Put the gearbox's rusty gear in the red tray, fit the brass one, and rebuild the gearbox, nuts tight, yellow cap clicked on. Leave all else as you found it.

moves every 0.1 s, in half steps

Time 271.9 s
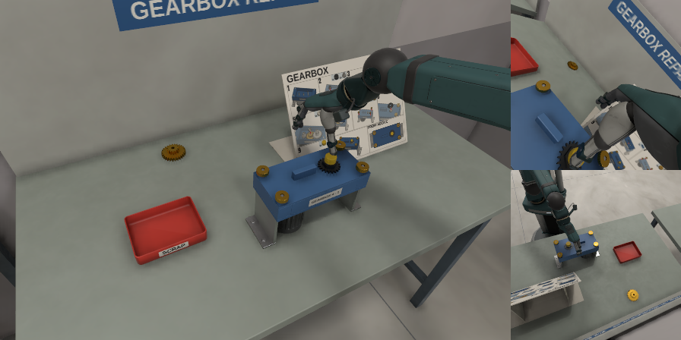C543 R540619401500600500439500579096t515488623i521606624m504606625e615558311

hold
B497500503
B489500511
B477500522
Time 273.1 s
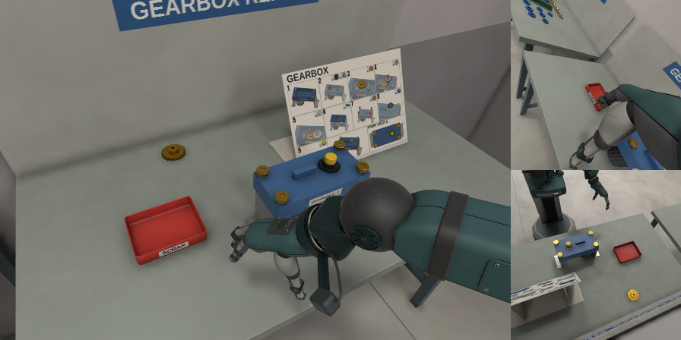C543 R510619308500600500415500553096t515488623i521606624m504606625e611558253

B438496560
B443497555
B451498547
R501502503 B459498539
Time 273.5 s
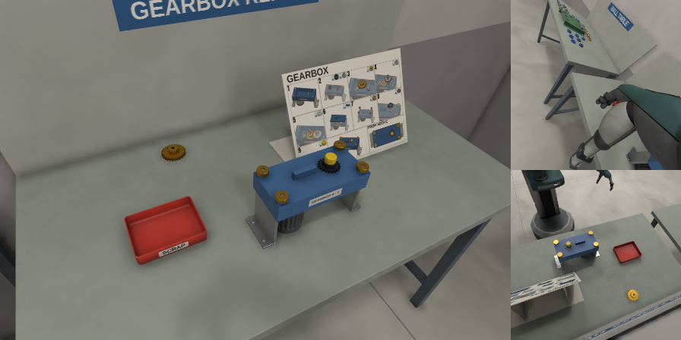C543 R508619267500600500409500540096t515488623i521606624m504606625e617558224

B469499531
R499500502 B480499519
B492499508
R500502504 B504499505
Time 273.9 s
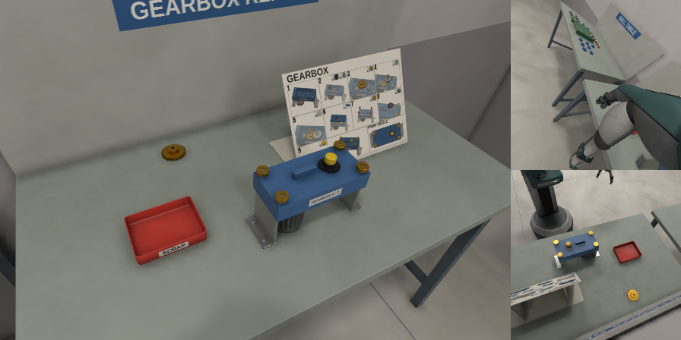C543 R509619250500600500406500535096t515488623i521606624m504606625e621558214

B515500512
B526500524
R497500497 B537501533
B546501540
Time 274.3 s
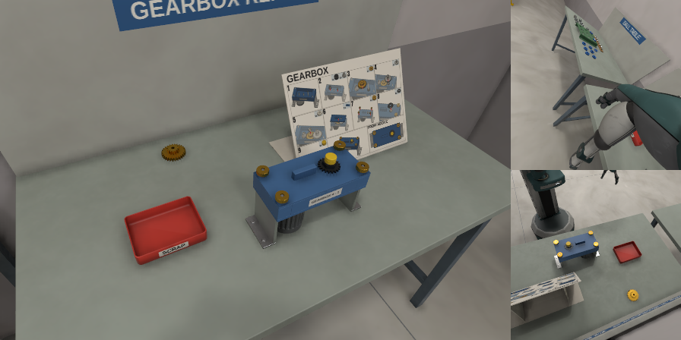C543 R498619249500600500404500528096t515488623i521606624m504606625e613558219

B554502546
B560503551
R498502499 B565503554
B566503554
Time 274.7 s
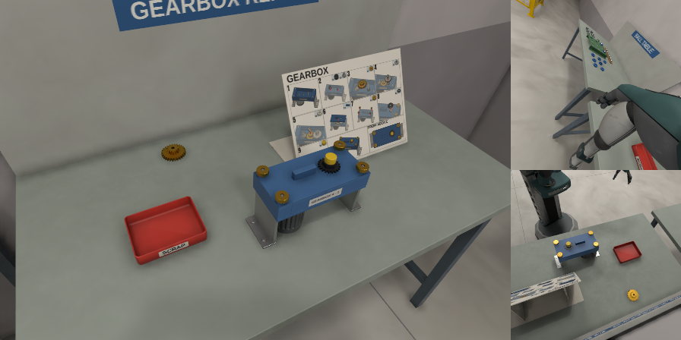C543 R477619245500600500401500515096t515488623i521606624m504606625e593558231

B567503555
B565503553
B561503550
B554503545
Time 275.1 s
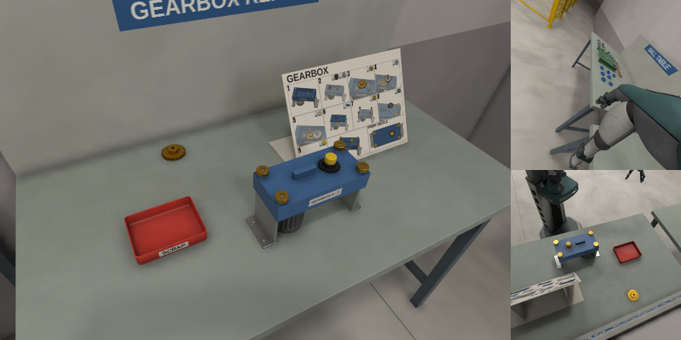C543 R450619235500600500400500498096t515488623i521606624m504606625e570558241

B547502538
B538502530
R502498501 B528501522
R503498499 B516501512
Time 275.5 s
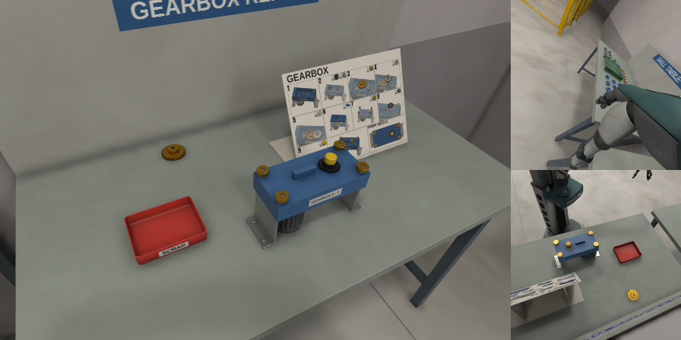C543 R438619228500600500401500489096t515488623i521606624m504606625e555558245

R501498503
hold
hold
R500500500
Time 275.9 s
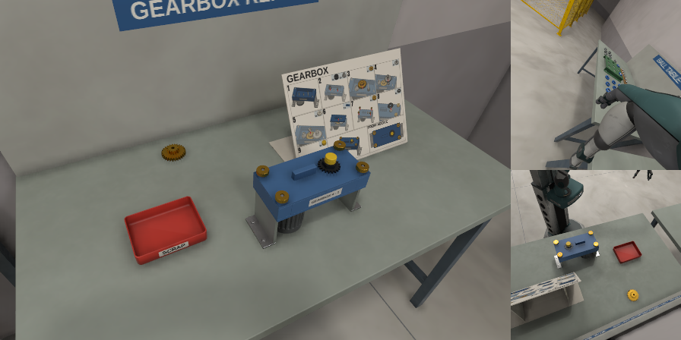C543 R437619228500600500401500489096t515488623i521606624m504606625e553558245

hold
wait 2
Ri499500500m500490500
Ri497500500m500466493
Ri495500500m501446471
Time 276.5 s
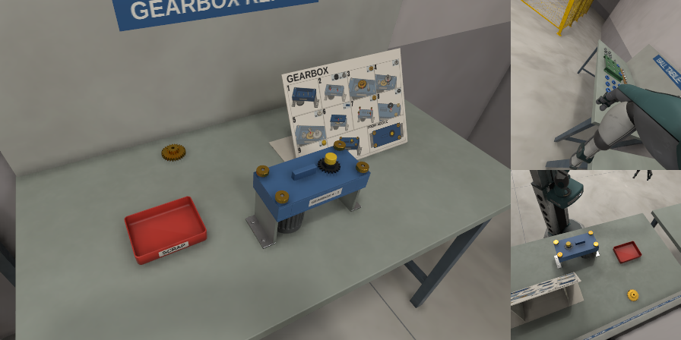C543 R437619228500600500401500489096t515488623i521606624m504599625e553558245

Ri495500500m502453457
Rm502475463
hold
Rm500498493
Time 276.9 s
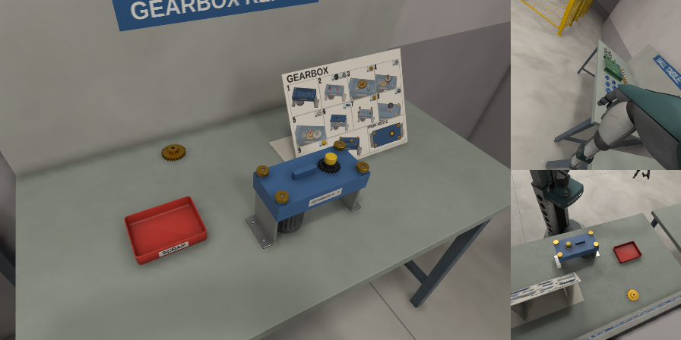C543 R437619228500600500401500489072t515488623i515605624m506544580e553558245

Rm500500495
Rm500500496
hold
R501500503t500503501i500494501
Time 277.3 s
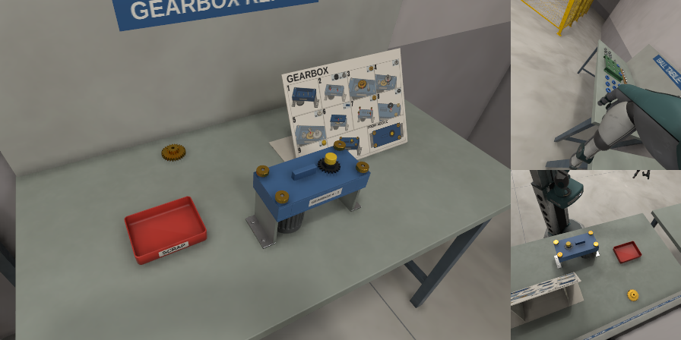C543 R437619228500600500401500489072t515488623i515605624m506544575e553558245

R509500515500502500500t500512501i500483498
R521500533500506500500i500484497
R537498557500510500500t500511500i500485488
R552498578500514500500t500509496i501487485
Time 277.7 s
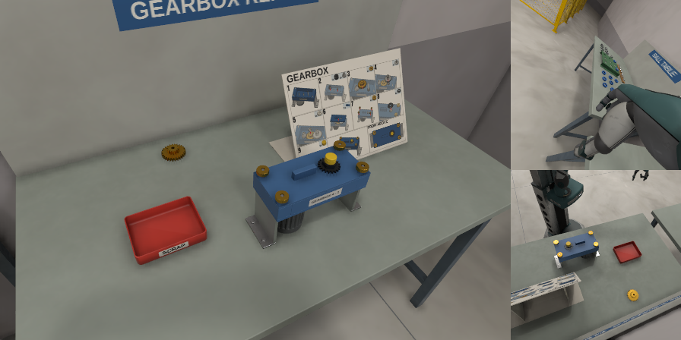C543 R443619237500600500400500495046t515502624i515582616m506543574e558556247

R560498590500516500500t500511489i501491488
R563498593500518500500t500512483i500498494
R561498592501518498500t500510486i500499499
R561498594501520498500t500506501i501494499m500500499
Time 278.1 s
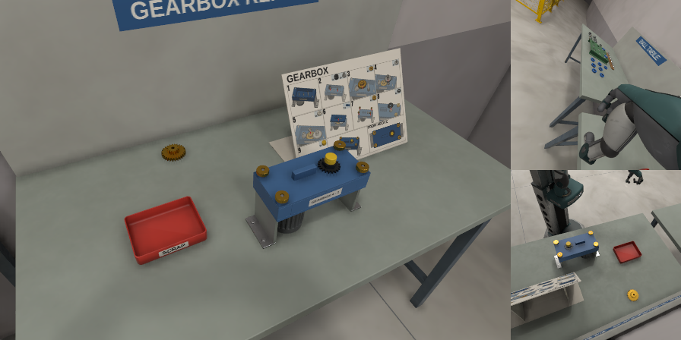C543 R457619256500600500400500508028t516517608i516576607m506543574e571551251

R560500596501522498500t499495505i500499500m501500500
R562500597501522498500t500501498i500498499m501500500
R562500597501522498500t501513492i502491497m500500498
R561500599501524498500t501502494i500502500m499500500
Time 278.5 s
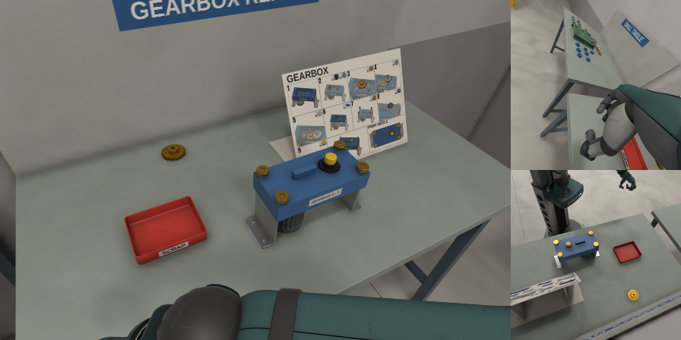C543 R470619275500600499403500525018t516523607i518569605m507544573e582549252

R563500600501524498500t500499498
R565500598503524499500i499506502m500500501
R565498600502526501500
R564498602500526500500t500499500
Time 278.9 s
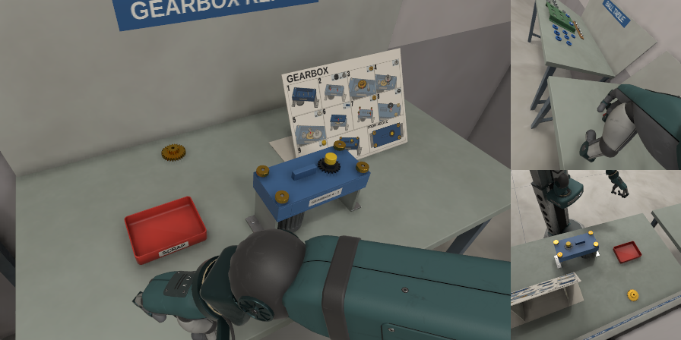C543 R483619295499600500410499543026t516519606i517575608m506543574e589549251

R562500601501526498500
R565500600501526498500
R566498601501528498500
R566498601501528498500
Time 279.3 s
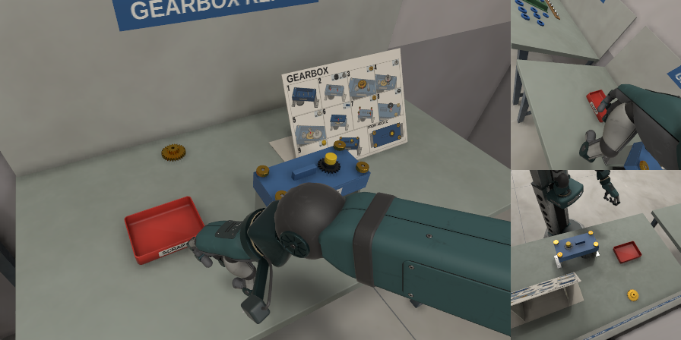C543 R496619315500600499420500560026t516518606i517575608m506543574e591549250

R565500600503526499500
R565500600502526501500
R567498599502526501500
R567498599501526498500
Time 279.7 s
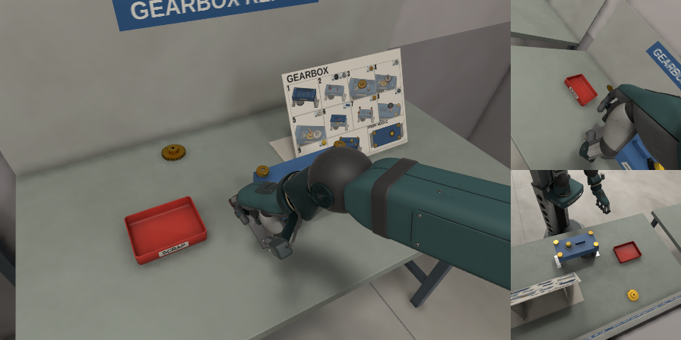C543 R509619335500600500433500574026t516518606i517575608m506543574e590549251

R567500599501526498500
R567502599501526498500
R570502598503524499500
R570500598503524499500
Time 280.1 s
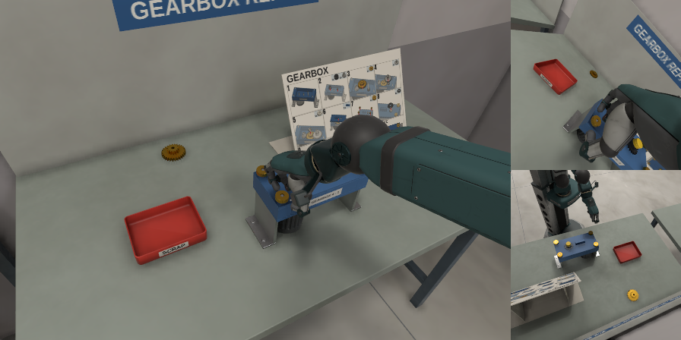C543 R522619354500600500448500585026t516518606i517575608m506543574e587549257

R569502596503522499500
R567504595501522498500
R566506597500520500500
R568508597502520501500
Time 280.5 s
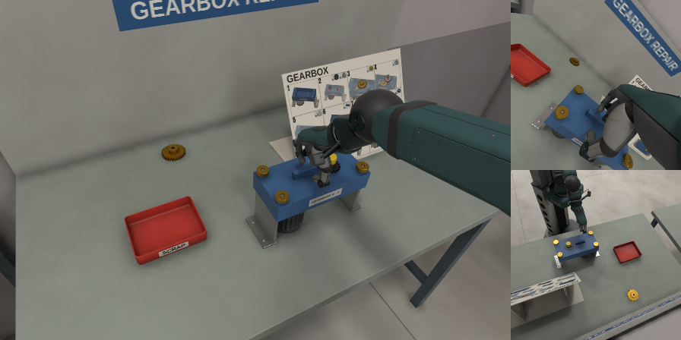C543 R535620374500600499462501592026t516518606i517575608m506543574e584551267

R567510595503518499500
R566510592503518499500
R559514583502516501500
R549518570500512500500
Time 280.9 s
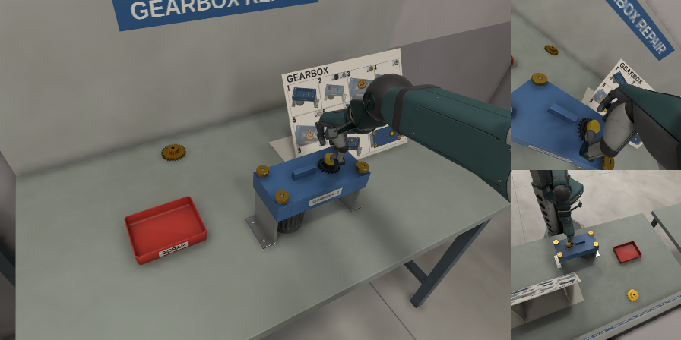C543 R548623392499600499474500596026t516518606i517575608m506543574e583555280

R532522543501506498500
R516526519
R507518505
hold
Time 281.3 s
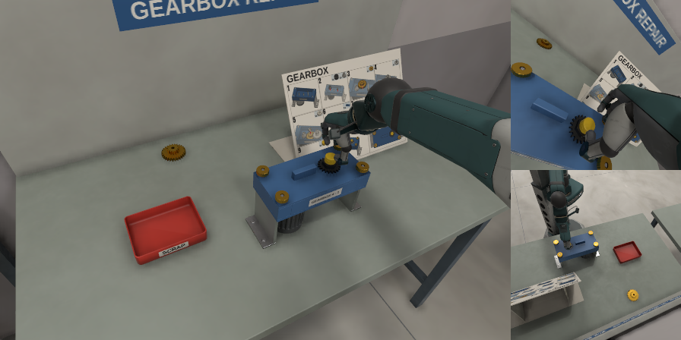C543 R551627396500600500475500597026t516518606i517575608m506544574e583557285

hold
hold
R500508496
R499518491
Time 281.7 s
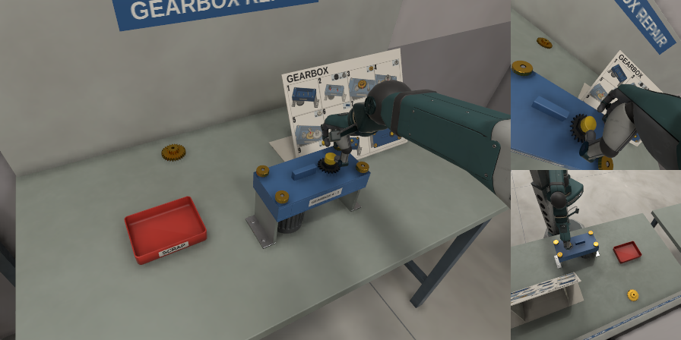C543 R551628395500600500475500597026t516518606i517575608m506544574e583557285

R499522493
R499522497
R500518500
R500510500
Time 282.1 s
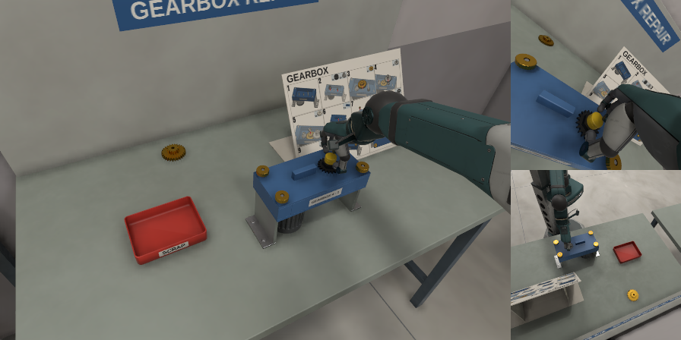C543 R551632395500600500475500597026t516518606i517575608m506544574e583557285

hold
hold
Rt500505500i500495500
hold
Rt501504500i501495500
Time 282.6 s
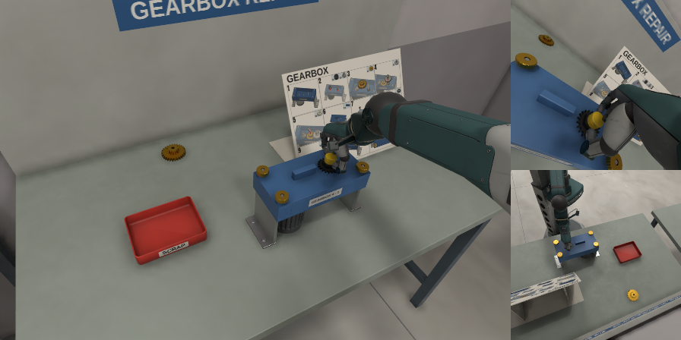C543 R551633395500600500475500597021t516522607i517571608m506544574e583557285

Ri501495500
Ri501495500
Rt500503500i500495500
Rt500504500i500498500
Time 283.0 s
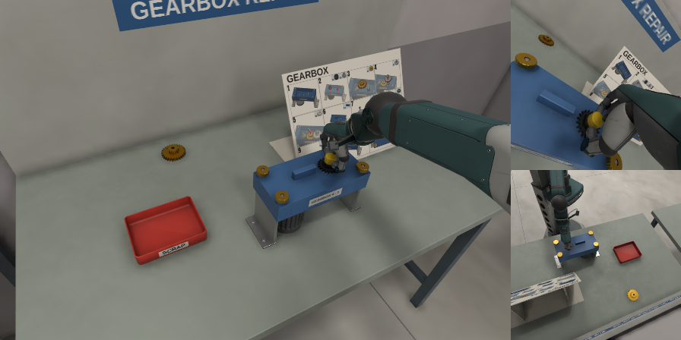C543 R551633395500600500475500597017t517524607i518567608m506543574e583557285

Ri500501500
Rt501504500
Rt500499500i500499500
Rt500502498i501495498m500500499
Rt500505498i501492497m500500497
Rt500507497i501491496
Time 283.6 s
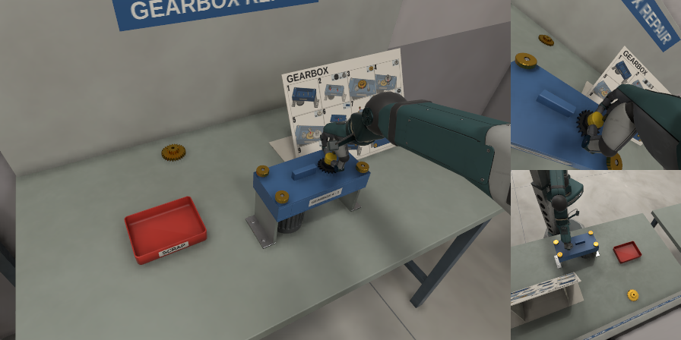C543 R551633395500600500475500597011t517528606i518565607m506544572e583557285

Rt501507498m500500497
Rt501508498i502491497m500500497
Rm500500497
Rm500500497
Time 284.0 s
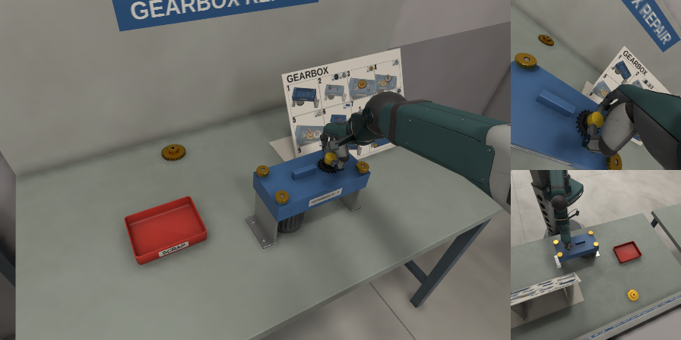C543 R551633395500600500475500597011t517528606i518565608m506544569e583557285

R500498500i501491496m500500497
R500490500
R501480498m500500497
R507468499502502501500
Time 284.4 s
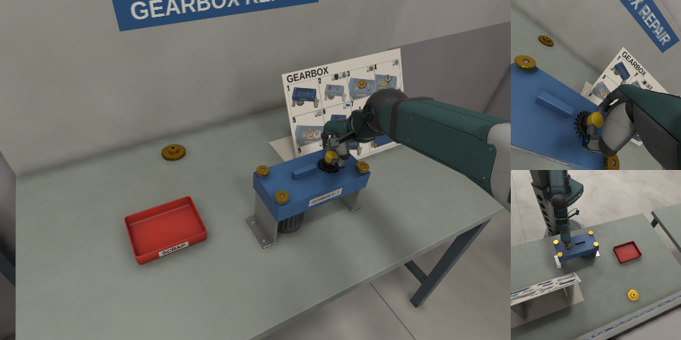C543 R551630395500600500475500597011t517528607i518564608m506544565e583557285

R519462495502504501500
R550470490500508500500t501508496m500501498
R580474485498514499500
R596480481500518500500
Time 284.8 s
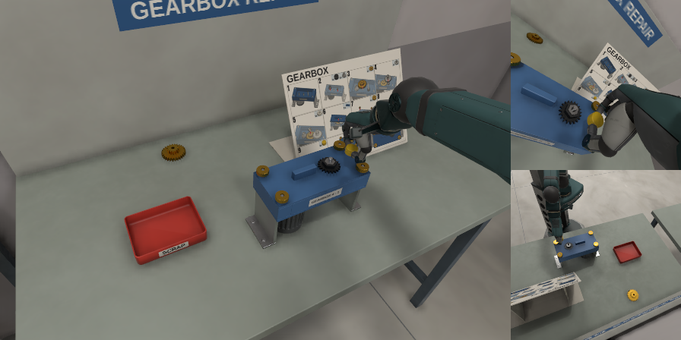C543 R563623392500600500483500599011t518528607i518564608m506545563e586554280

R603494482500520500500
R594522483500518500500
R582552484498514499500
R563582489498512499500
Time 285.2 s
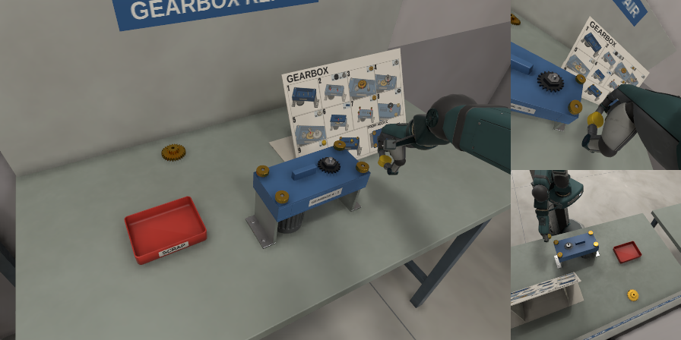C543 R581630389500600500496500600011t518528607i518564608m506545562e590553275

R548598494500508500500
R534608497501506498500
R525610497
R516612498500502500500
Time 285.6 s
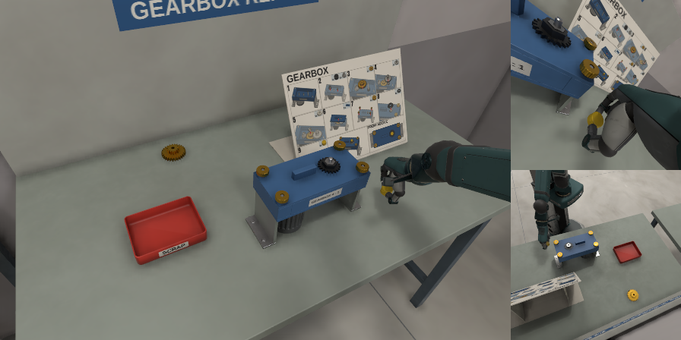C543 R588654388500600500499500600011t518528607i518564608m506545562e592555282

R509608499500502500500
R505592498
R503570499
R503548499
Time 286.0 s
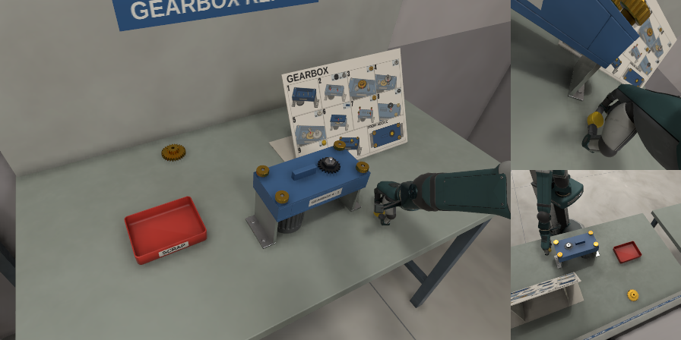C543 R589671388500600500500500600011t518528606i517564608m506545562e592560293

R500532500t500506498i501493497
R500516500t500502499i500498499
Rt500499500i500501500
Rt500496501i500503500
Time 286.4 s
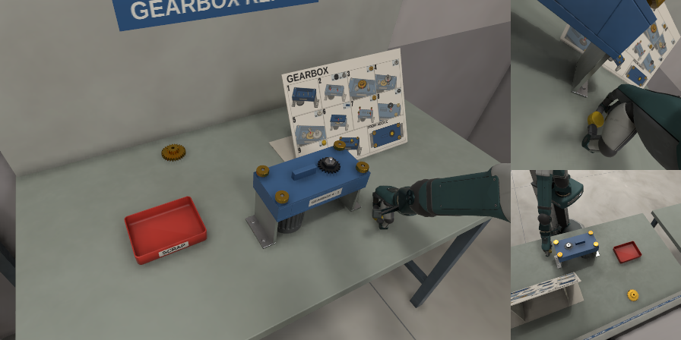C543 R589675388500600500500500600013t518528607i517566608m506545562e592562295

Rt499494500i499504500
Rt498489501i499511499m500499505
Rt499493500i499508500m500499506
Rm500501507
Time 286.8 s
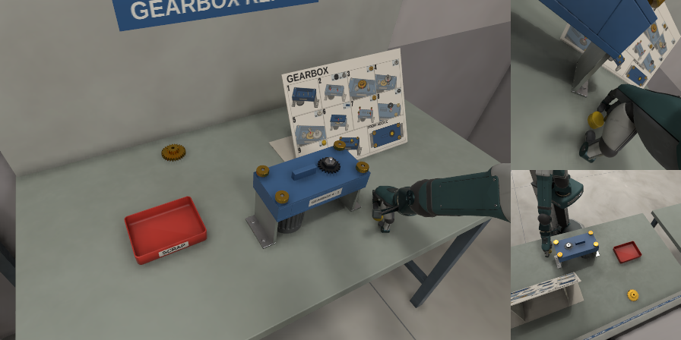C543 R589675388500600500500500600027t516518607i516575608m506544567e592562295

Rt500500499m500500506
Rm500500505
hold
Rm500500502
hold
R500498500
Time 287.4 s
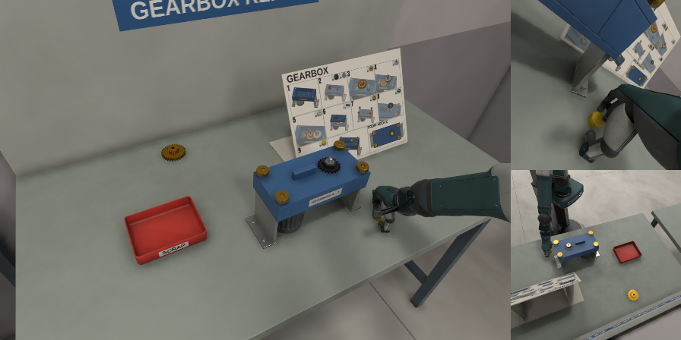C543 R589675388500600500500500600027t516518606i516576608m506544574e592562295

R498482499
R498460499
R498430499
R497408501
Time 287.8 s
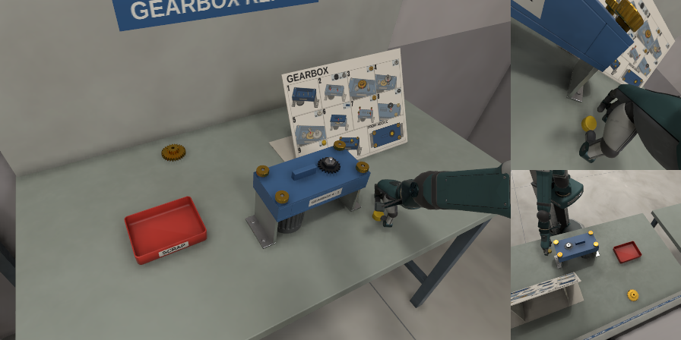C543 R588669388500600500500500600027t516518606i516576608m506544574e592559290

R493396501
R491394501499500502500
R484394502
R477394503500500504500
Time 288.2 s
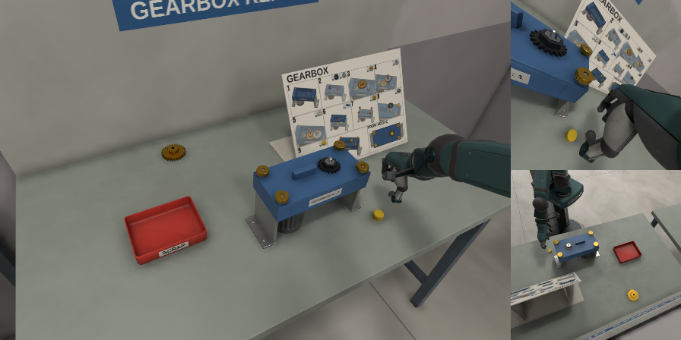C543 R587647388499600500500500600027t516518606i516576608m506544574e592554279

R465400507500502506500t500499500
R452410511501502509500
R436436513500502511500
R420462515499502513500
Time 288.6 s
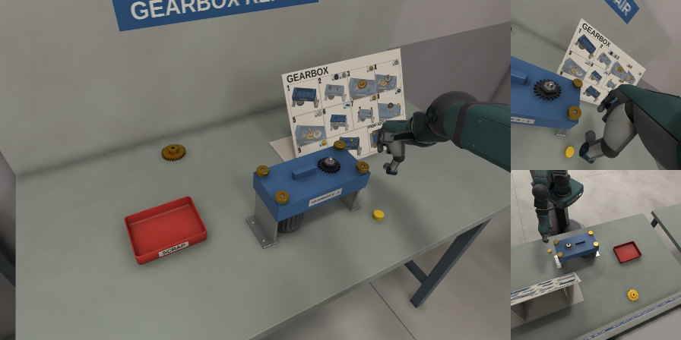C543 R576625390493600501501499600028t516517607i516576608m506544574e590553275

R406486517500502515500
R399504519500502515500
R409514516500502515500
R426522513501502513500
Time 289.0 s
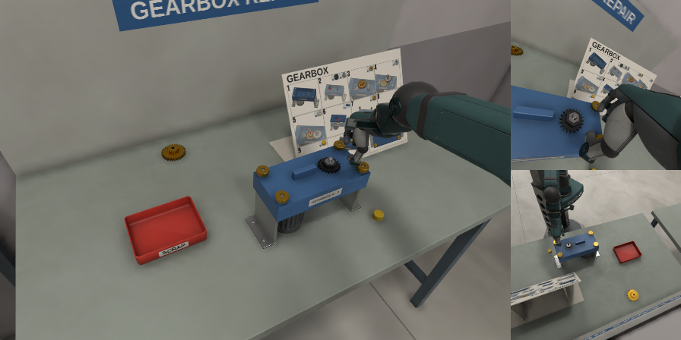C543 R557625394483598500503500600028t516517607i516576608m506544574e586554280

R454530507
R482536501
R496540500
R498536499
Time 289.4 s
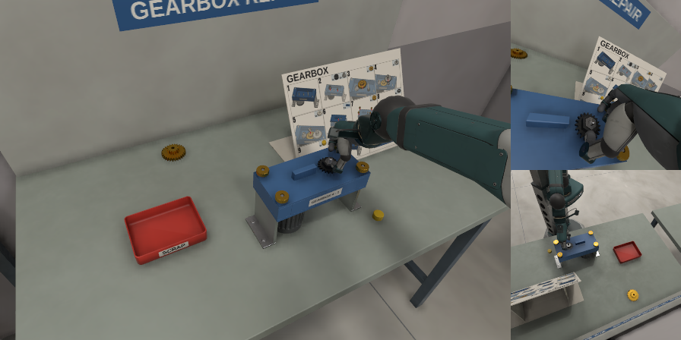C543 R551632395479598501503500600028t516517607i516576608m506544574e584556283

R498524499
R500510500
R500504500
hold
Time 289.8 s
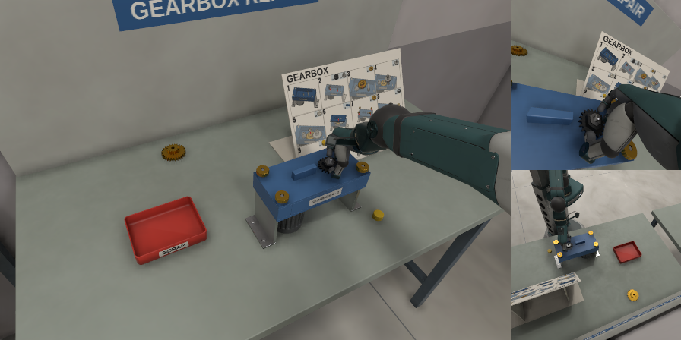C543 R551635395479598501503500600028t516517607i516576608m506544574e584556284

hold
Rt501505500i501495500
hold
Ri500495500
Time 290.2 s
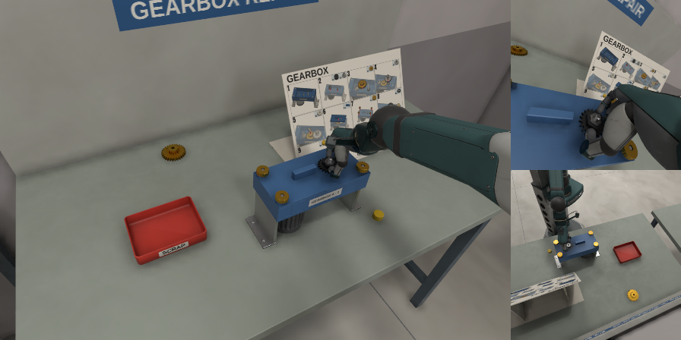C543 R551635395479598501503500600022t517521607i517571608m506544574e584556284

Rt500502500i500495500
Rt500502500i501495500
Ri501495500
Rt500504500i500500499
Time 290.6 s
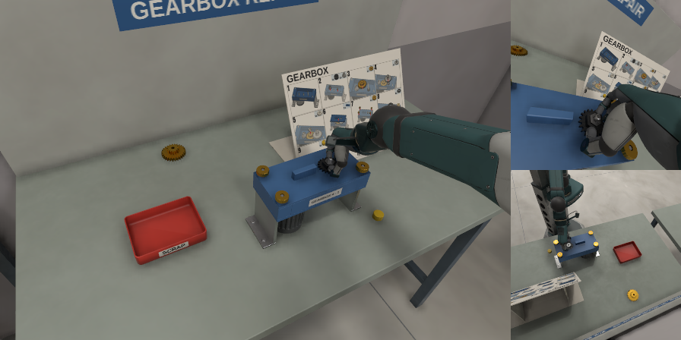C543 R551635395479598501503500600017t517523607i518567608m506544574e584556284

Rt500500499i500499500
Rt500501499i500496498m500500499
Rt500502499i501495498m500500497
hold
Rm500500497
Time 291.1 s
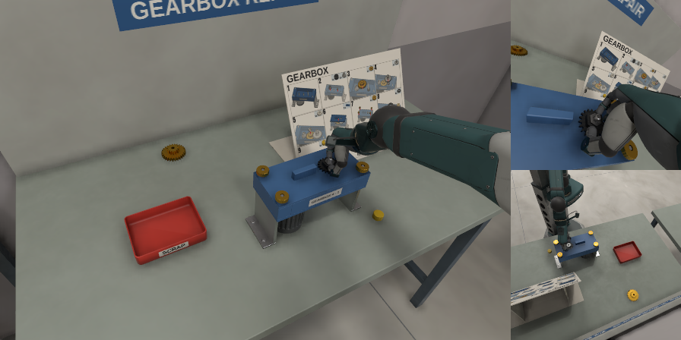C543 R551635395479598501503500600016t517524606i517566608m506544572e584556284

Rm500500497
Rt500502499m500500497
Rm500500497
R500498500
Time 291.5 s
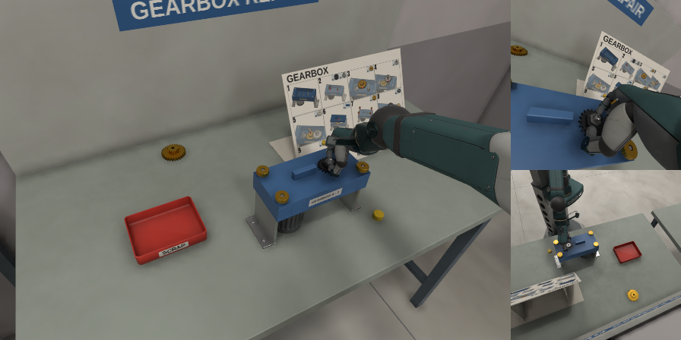C543 R551635395479598501503500600015t517525606i518567608m506544568e584556284

R500486500m500500497
R500472500
R503458499
R506450496
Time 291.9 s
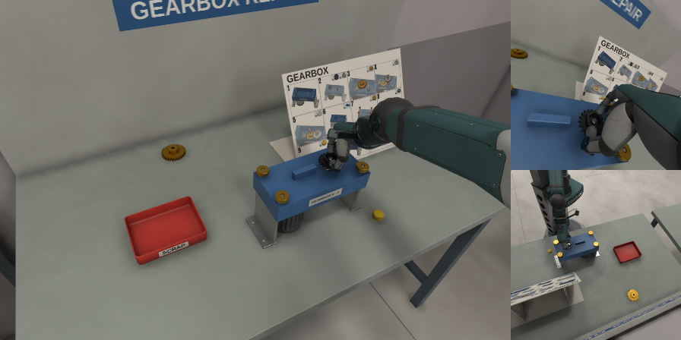C543 R551631395479598501503500600015t517525607i518567608m506544565e584556282

R522458483500504500500
R540472467500506500500
R560488449500510500500
R575506438498514499500
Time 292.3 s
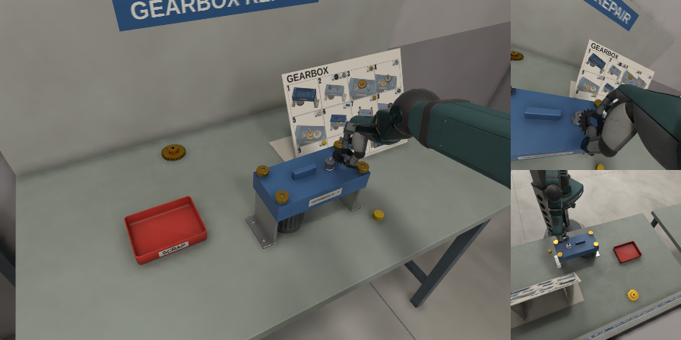C543 R559624388479598502508499600015t517525607i518567608m506544565e587552274

R581528436498514499500
R576548443498514499500
R565570453498512499500
R552588463498510499500
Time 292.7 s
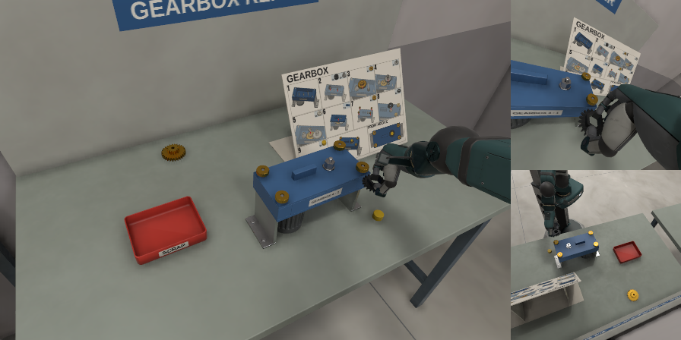C543 R574634376479598504518500598015t517525607i518567608m506544565e591550263

R539600475500506500500
R527606483500504500500
R517608490
R511604494500502500500
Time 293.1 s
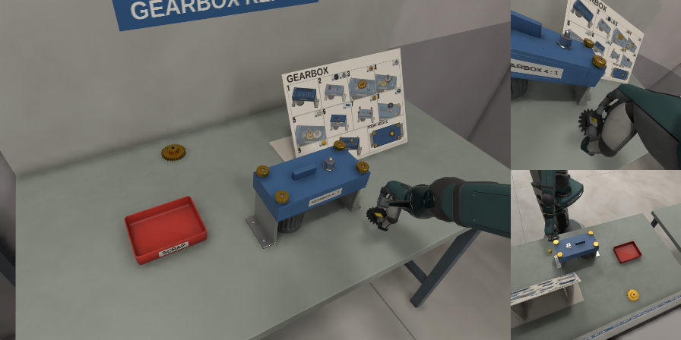C543 R579656372480598504522500598015t517525607i518567608m506544565e591551271

R508586497
R503568497
R501548498
R500530500i500496499
